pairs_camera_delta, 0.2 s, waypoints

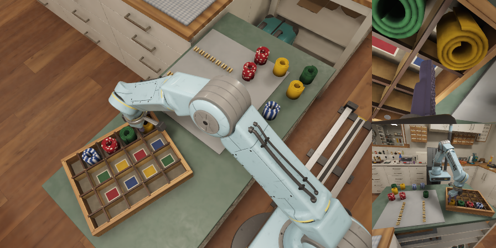R -153 12 924, 7 44 90, 22 -88 41, 61. Base. Camera 910, -7 -44 -89

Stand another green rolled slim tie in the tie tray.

position x=+23 y=-12 z=-13 grip=+4 | base forward=+0 left=+0 turn_left=+0.0
